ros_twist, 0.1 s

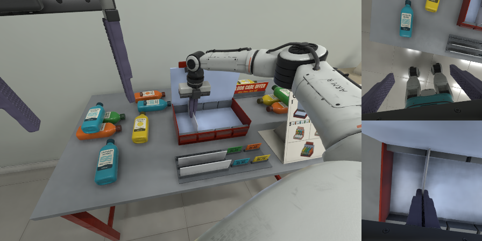R 571 -356 93, 1 0 -100, -35 -94 0, 2. L 372 0 412, 0 0 -100, 0 -100 0, 128. Base. Head -30 43. Camera 141 -41 548, 63 -37 -68, -50 -87 0

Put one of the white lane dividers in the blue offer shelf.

right_twist: {linear: {x: 0.000, y: 0.000, z: 0.010}, angular: {x: 0.00, y: 0.00, z: 0.00}}
right_gripper: {position: 0.000}
left_twist: {linear: {x: 0.000, y: 0.000, z: 0.000}, angular: {x: 0.00, y: 0.00, z: 0.00}}
left_gripper: {position: 0.128}
cmd_vel: {linear: {x: 0.000, y: 0.000}, angular: {z: 0.00}}
head: {pan: 0.00, tilt: 0.00}
